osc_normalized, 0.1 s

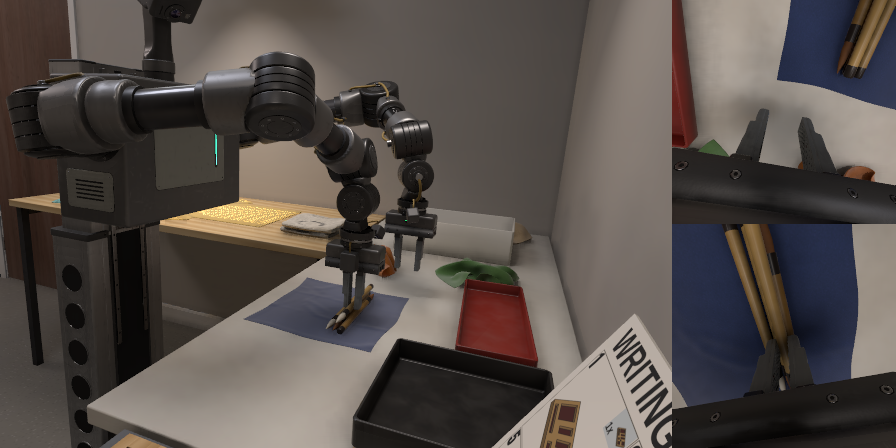R 494 41 812, 0 0 -100, 100 0 0, 11. L 560 225 853, 0 0 -100, -100 0 0, 35. Base. Camera 765 -765 1161, -36 91 -22, 93 38 5

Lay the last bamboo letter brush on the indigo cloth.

[0.005, -0.002, -0.016, 0.000, 0.000, 0.000, 1.00, 0.000, 0.000, 0.000, 0.000, 0.000, 0.000, 0.37, 0.000, 0.000, 0.000]
